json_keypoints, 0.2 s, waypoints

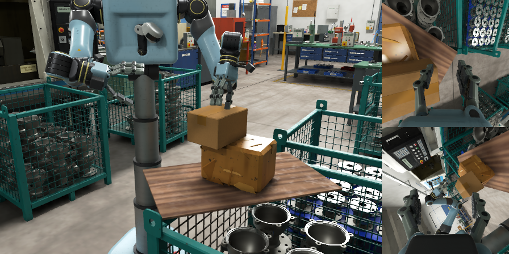R 582 -13 1281, -9 95 -31, -37 -32 -87, 104. L 479 269 1188, 35 -21 -91, 57 -73 38, 55. Camera 1625 11 1489, -94 12 -31, 13 99 0
{"right": {"points": [592.5, -126.9, 1317.9, 605.2, 6.5, 1334.5, 558.8, -33.3, 1226.7]}, "left": {"points": [436.8, 293.6, 1297.3, 500.4, 241.6, 1202.2, 458.0, 296.0, 1173.5]}}

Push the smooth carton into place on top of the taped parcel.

{"right": {"points": [592.5, -127.0, 1317.9, 605.4, 6.4, 1334.9, 558.4, -32.9, 1227.1]}, "left": {"points": [391.0, 225.0, 1306.2, 460.7, 151.8, 1231.4, 425.9, 201.5, 1187.7]}}
